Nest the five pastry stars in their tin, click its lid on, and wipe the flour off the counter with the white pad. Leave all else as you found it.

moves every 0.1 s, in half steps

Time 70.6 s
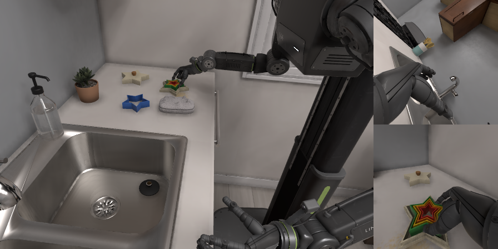C535 R497632524447580471451499587036t513506604i513570605m505538552r491536547l482535543e605591500 L519601315416483552552503585080t513510603i518411604m503411605r489410602l476412586e630578332

Rt500498500i500503500
Rt500495500i500506500m500499504r500499503l500500501
Rt500497500i500505500m500500505l500499505
Rm500500506r501498504
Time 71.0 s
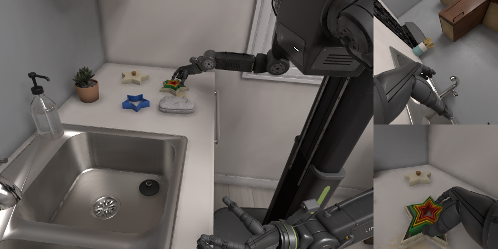C535 R497632524447580471451499587042t512502604i513576606m505537556r491535549l482534545e605591500 L519601315416483552552503585080t513510603i518411604m503411605r489410602l476412586e630578332

Rm500500505r500499504l500499502
R500490500m500500504r500500503l500500501
R500470500m500500503r500500503l500500501
R488452488
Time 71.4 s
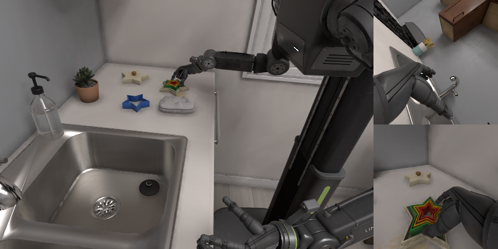C535 R497631524447580471451499587042t512502604i513577606m505537561r492534553l481533548e606591500 L519601315416483552552503585080t513510603i518411604m503411605r489410602l476412586e630578332

R471438468r500500502l501500501e478504502
R446444442501500497500l501500501
R424458417501498495500r500500501
R409476403503498493500l500500501
